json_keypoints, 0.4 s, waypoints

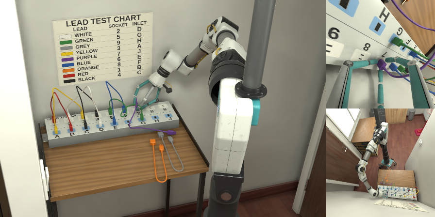R 407 -714 888, 51 19 -84, 75 38 54, 30, tips 0 -17 198, 21 11 199, -21 12 200. Base. Camera 100 1110 2116, 8 -83 -56, -99 -12 3
{"arm": {"points": [345.8, -737.4, 988.6, 388.3, -723.8, 874.5, 425.6, -704.7, 901.5], "thumb": [0.0, -16.7, 197.5], "index": [20.5, 11.1, 198.9], "middle": [-20.9, 11.7, 199.6]}, "base": [0.0, 0.0, 0.000]}

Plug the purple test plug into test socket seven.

{"arm": {"points": [327.5, -739.9, 1019.4, 365.9, -730.3, 902.1, 411.4, -707.0, 934.6], "thumb": [0.0, -32.9, 201.4], "index": [20.5, 12.1, 199.9], "middle": [-20.6, 11.6, 199.7]}, "base": [0.0, -0.1, 0.000]}
